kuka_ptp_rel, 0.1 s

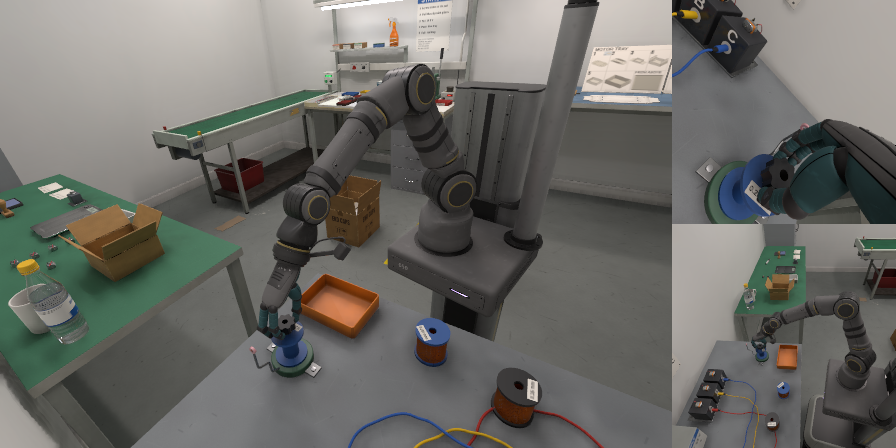R joints 31 21 27 103 -2 23 -15, 552 -29 94, -2 -1 -100, 99 13 -2, 28, tips 14 19 104, 20 60 105, 5 61 105. Torso joints 512. Base. Camera 758 351 539, -58 -64 -51, -70 71 -8

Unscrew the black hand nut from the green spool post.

PTP_REL {A1 1.84, A2 5.50, A3 3.43, A4 -5.56, A5 -0.91, A6 7.97, A7 -10.59}
GRIP(13.4)
